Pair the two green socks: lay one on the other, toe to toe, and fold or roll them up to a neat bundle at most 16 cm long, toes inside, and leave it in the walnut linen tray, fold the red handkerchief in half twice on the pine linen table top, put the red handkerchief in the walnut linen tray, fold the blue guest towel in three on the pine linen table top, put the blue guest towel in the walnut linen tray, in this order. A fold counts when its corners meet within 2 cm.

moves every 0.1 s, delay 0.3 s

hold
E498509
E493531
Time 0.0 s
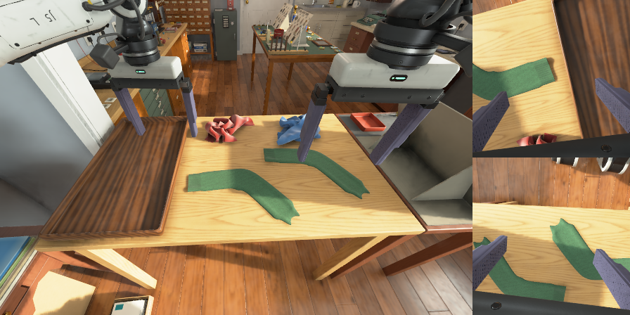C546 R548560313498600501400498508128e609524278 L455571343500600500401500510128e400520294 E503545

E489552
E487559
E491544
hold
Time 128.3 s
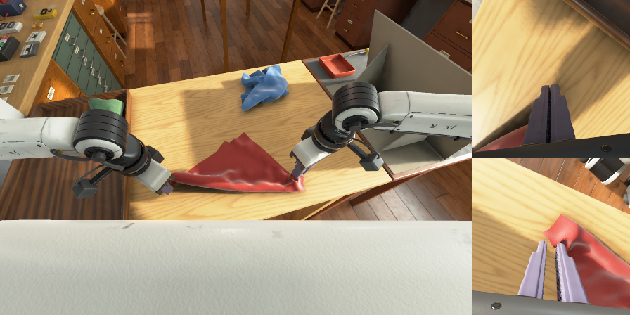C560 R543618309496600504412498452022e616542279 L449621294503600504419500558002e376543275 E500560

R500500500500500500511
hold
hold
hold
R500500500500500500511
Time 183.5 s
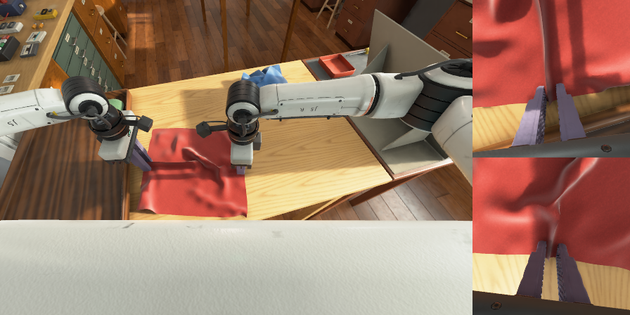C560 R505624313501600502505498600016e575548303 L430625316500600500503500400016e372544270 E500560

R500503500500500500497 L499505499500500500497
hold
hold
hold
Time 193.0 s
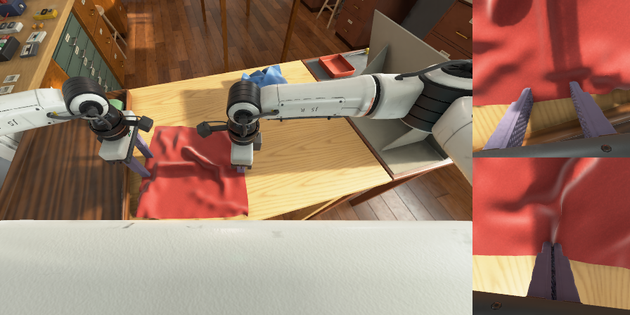C560 R505624313500600502506498600002e576548302 L430625316500600500503500400056e373543270 E500560

hold
hold
L500501500500501500494
hold
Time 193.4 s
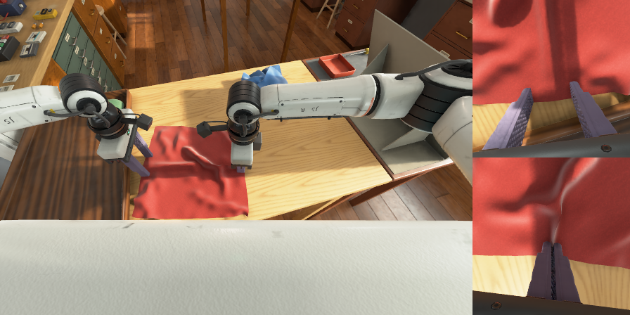C560 R505624313500600502506498600002e576548302 L431623316500600500503500400056e372542270 E500560

L500501500500500500500
L499500500500500500504
hold
hold
hold
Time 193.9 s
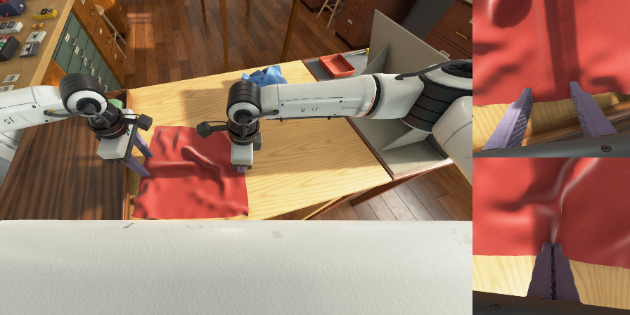C560 R505624313500600502506498600002e576548302 L431623316500600500503500400056e372542270 E500560

hold
L500501500500500500494
hold
hold
L500500501500500500504
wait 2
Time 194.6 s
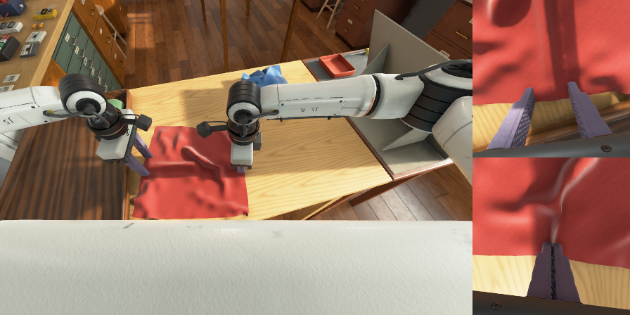C560 R505624313500600502506498600002e576548302 L430623315500600500502500400050e372542269 E500560

L501500500500500500494
hold
hold
L500500500500500500504
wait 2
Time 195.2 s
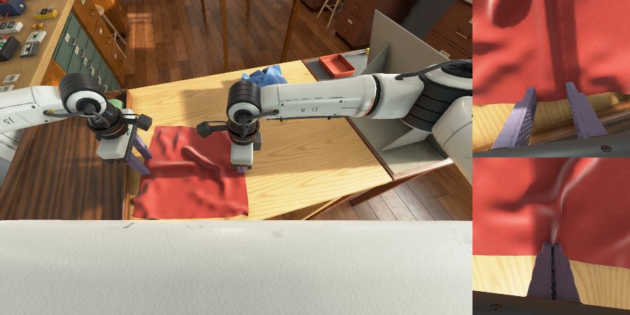C560 R505624313500600502506498600002e576548302 L431623316500600500502500400044e372542270 E500560

L499501501
L499503501
L500504500
L501504500
L501504500
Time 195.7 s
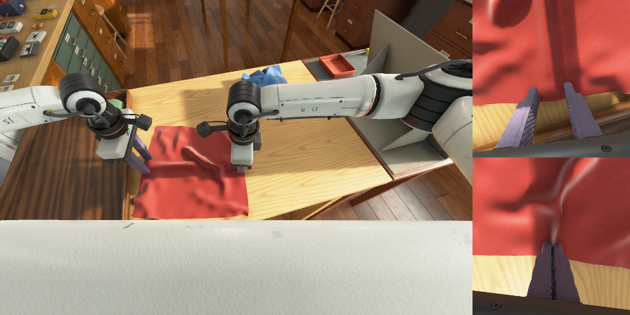C560 R505624313500600502506498600002e576548302 L430623316500600500502500400038e372542269 E500560

L500505500
L500504500
hold
L500505500500500500495
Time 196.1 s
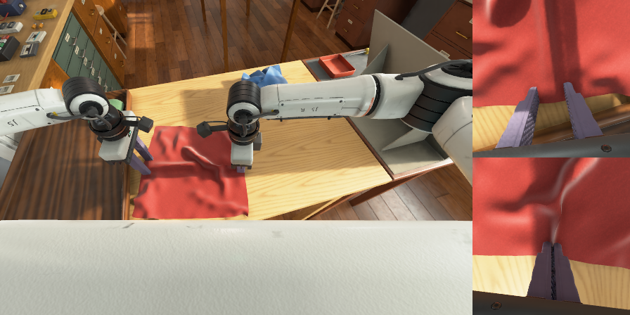C560 R505624313500600502506498600002e576548302 L430625316500600500502500400038e373543270 E500560

hold
hold
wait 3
L500505499500500500495
hold
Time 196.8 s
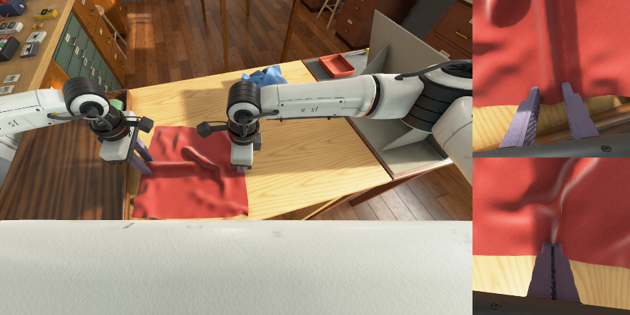C560 R505624313500600502506498600002e576548302 L430625316500600500502500400033e373543270 E500560

L499505500500500500495
hold
L499505500500499500495
hold
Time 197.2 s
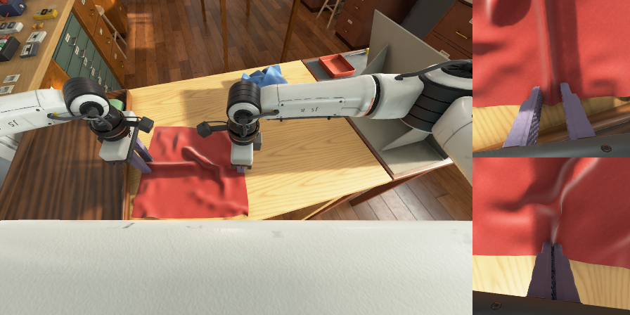C560 R505624313500600502506498600002e576548302 L431625316500600500502500400028e373543270 E500560

L499505500500500500495
hold
L499505499499500500495
hold
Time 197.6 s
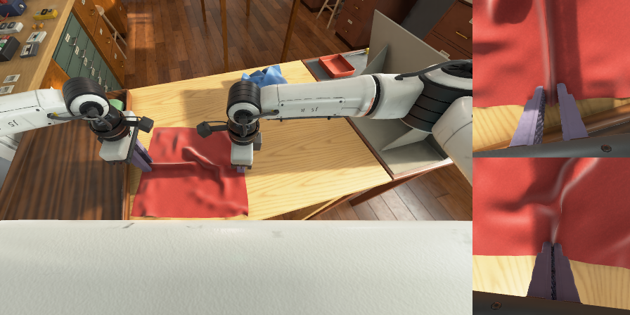C560 R505624313500600502506498600002e576548302 L430625316500600500503500400019e372543270 E500560

L500505499500500500497
hold
L500505499499500500495
hold
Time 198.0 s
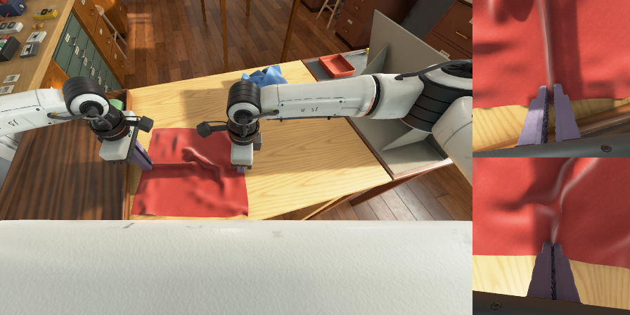C560 R505624313500600502506498600002e576548302 L430625316500600500503500400009e373543270 E500560

hold
L500505499500500500500
hold
hold
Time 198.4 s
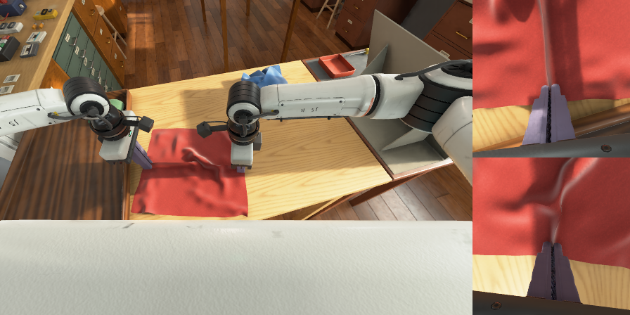C560 R505624313500600502506498600002e576548302 L430625316500600500503500400002e373543270 E500560

hold
hold
R501498501 L498500499499502500500
R502494501 L497495499499504500500
R502488501 L497489499500505500500
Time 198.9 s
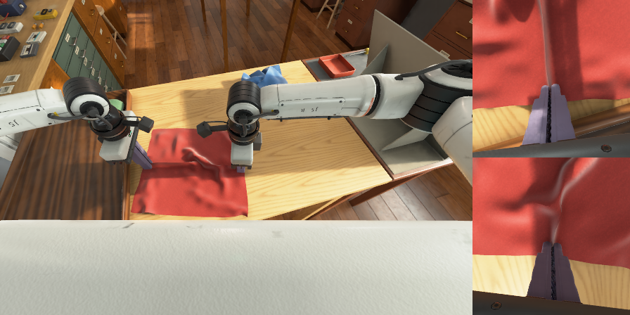C560 R505624313500600502506498600002e576548302 L430625316500600500503501400002e373543270 E500560

R502485501 L498485499500505500500
R503484501 L498484500500505500500
R503484501 L498483501500505500500
R502482501 L499482502
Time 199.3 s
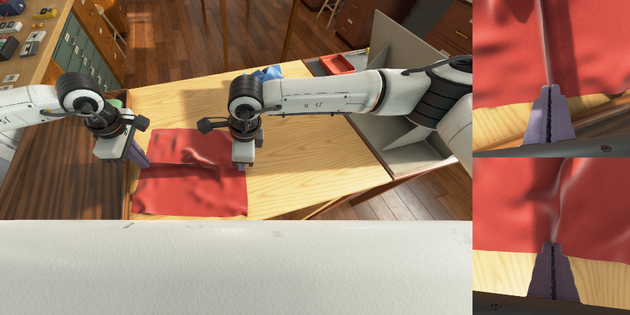C560 R506621313500600502506498600002e577546302 L430621315500600500497500400002e372542269 E500560

R500480502500499499500 L499481502
R500478503 L500479503
R500476504 L501476505
R501475506 L501476505
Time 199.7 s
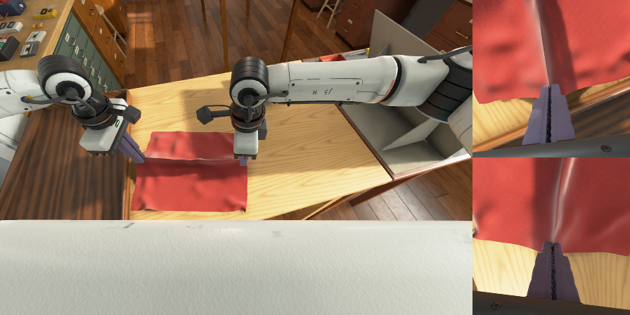C560 R507613313500600502506498600002e578543302 L429614316500600500492500400002e371540268 E500560

R501476507499500500500 L500476506
R500477508 L499477507e501490503
R500478508 L500478507
R500481509 L500481508
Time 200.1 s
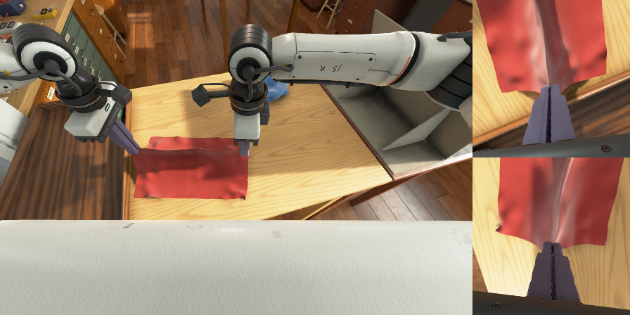C560 R507603315501600502505498600002e578537303 L429603318500600500492500400002e371537268 E500560

R500485510 L500485508
R499487510 L500487510500499500500
R500490511501499500500 L500489512
R500491514 L499491514
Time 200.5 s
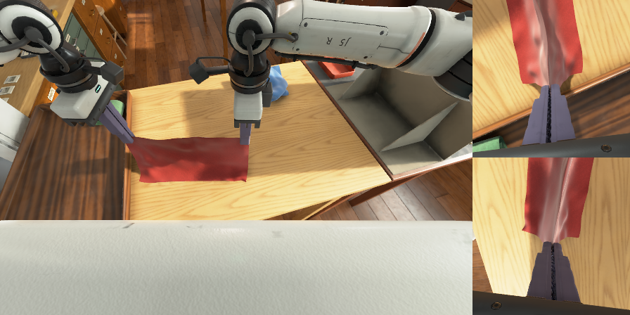C560 R507594319501600501505499600002e577533303 L429595321500600500492500400002e372534270 E500560

R499491517 L499492515
R498492518 L498492516
R498493518 L498492517
R498493519 L499492518
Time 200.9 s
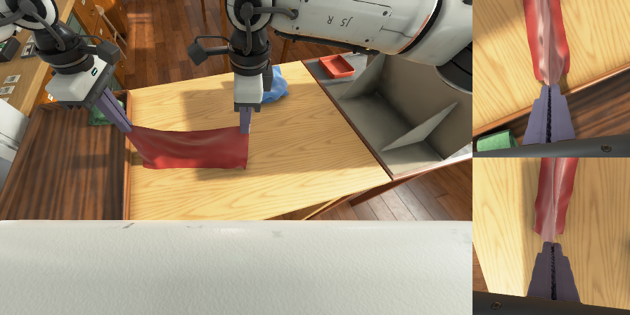C560 R507590325501600502504498600002e576530304 L429590326500600500493500400002e374533274 E500560

R498493519 L499493519
R499493519500499500500 L498494518501499500500
R499494518 L498494517
R498496515 L499495514
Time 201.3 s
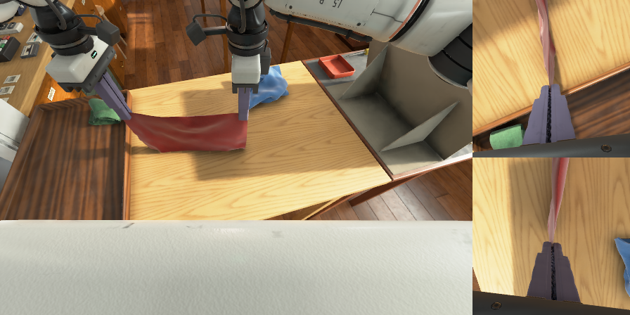C560 R506586333501600502504498600002e573529304 L428587334500600500493500400002e378531278 E500560

R499497512 L500496512
R500498508 L500498508
R500499505 L500499505
R500499503
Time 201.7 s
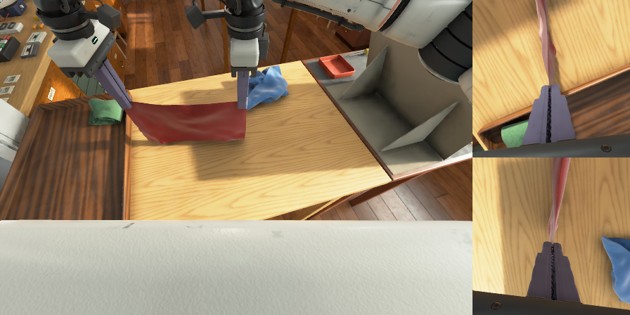C560 R506584340501600501504499600002e569527305 L428585341500600500494500400002e381531281 E500560

hold
R500500500
hold
hold
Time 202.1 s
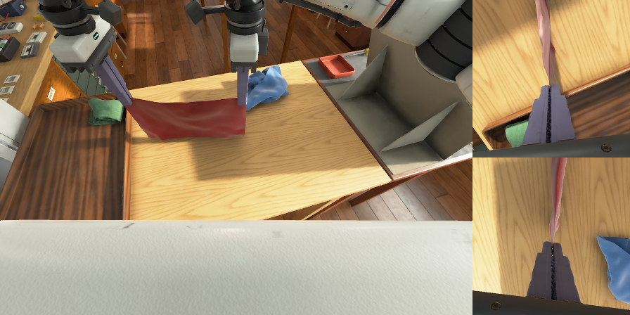C560 R506584342501600502504498600002e567527305 L428584343500600500494500400002e382530283 E500560

hold
hold
hold
hold
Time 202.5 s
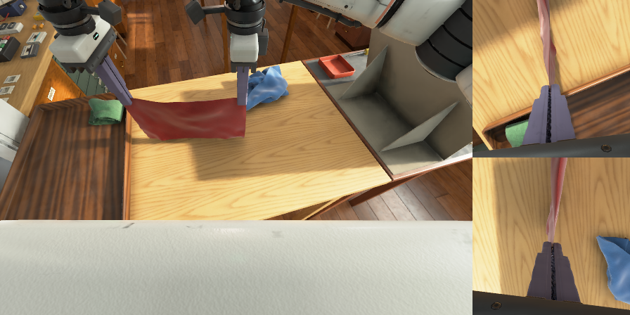C560 R506584342501600502503498600002e567527305 L428584343500600500494500400002e382530283 E500560

hold
R500502496 L499501496
R500504491 L499503492
R500504487 L500505488
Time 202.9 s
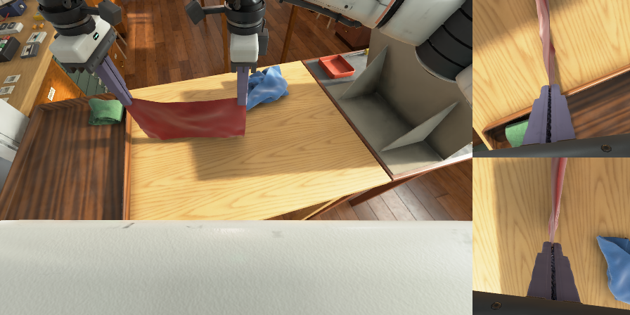C560 R506584342501600502504498600002e567527305 L428584343500600500494500400002e382530283 E500560

R500505486 L501505486499500500500
R500506484 L500506485
R501507484 L499508484e492499490
R501509484501499500500 L499509484501500500500
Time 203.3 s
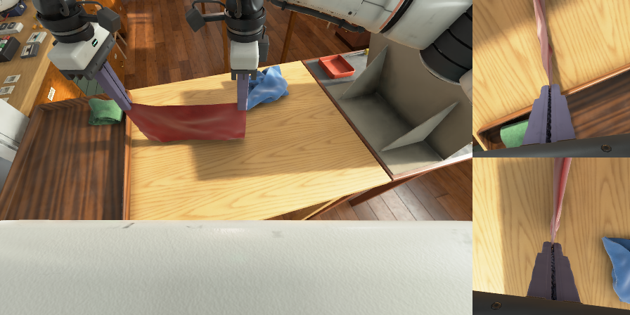C560 R506585338501600502504498600002e569528305 L427586339500600501494501400002e380531281 E500560

R500510484502499500500 L500509484502500500500
R500512483502500500500 L500512483503500500500
R500514483502500500500 L500515482503500500500
R500515482503500500500 L500515482503500499500
